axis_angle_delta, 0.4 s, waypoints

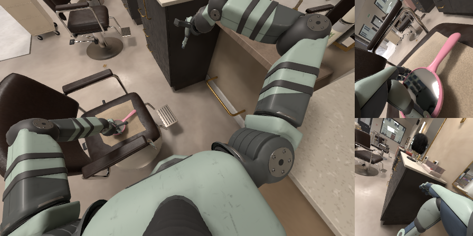R 648 -317 444, 38 21 -90, 82 -53 22, 81, tips 12 -31 89, 18 110 90, 3 111 91, -11 111 88. L 549 221 44, 1 -1 -100, -95 -31 -1, 81, tips 14 22 97, 18 -99 99, 3 -99 101, -10 -96 99. Camera 111 -26 794, 39 -19 -90, -43 -90 0

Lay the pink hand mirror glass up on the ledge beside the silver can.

right position: 0.0 -0.1 0.0; rotation: 0.87 -0.31 -0.39 0.1; thumb: 0.0 0.0 0.0; index: 0.0 0.0 0.0; middle: 0.0 0.0 0.0; ring: 0.0 0.0 0.0
left position: -0.3 -8.7 0.3; rotation: 0.05 -0.05 1.00 6.5; thumb: 0.0 -2.6 0.7; index: -0.1 2.0 0.6; middle: 0.0 1.3 0.2; ring: 0.0 0.4 0.1
